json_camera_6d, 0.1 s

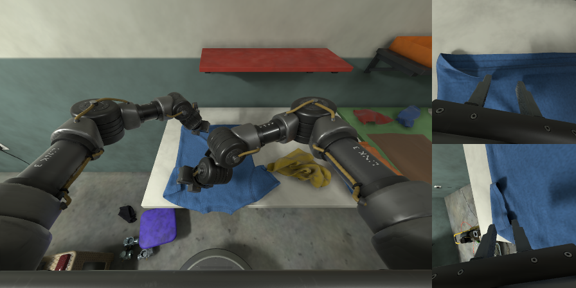R -116 141 572, -54 33 77, 83 32 45, 29. L -75 -74 815, 13 14 98, 97 18 -16, 46. Base. Head 0 49. Camera 1392, 0 -66 -75
{"right": {"position": [-0.116, 0.141, 0.572], "rotation": [0.095, -0.889, 0.448, 0.834, 0.317, 0.452], "gripper": 0.029}, "left": {"position": [-0.075, -0.074, 0.815], "rotation": [0.194, -0.975, 0.108, 0.972, 0.176, -0.158], "gripper": 0.046}, "base": [0.000, 0.000, 0.000], "head": [-0.002, 0.849]}

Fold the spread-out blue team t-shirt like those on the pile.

{"right": {"position": [-0.127, 0.145, 0.576], "rotation": [0.056, -0.901, 0.430, 0.872, 0.254, 0.419], "gripper": 0.029}, "left": {"position": [-0.067, -0.080, 0.827], "rotation": [0.194, -0.975, 0.108, 0.972, 0.176, -0.158], "gripper": 0.046}, "base": [0.000, 0.000, 0.000], "head": [-0.002, 0.848]}
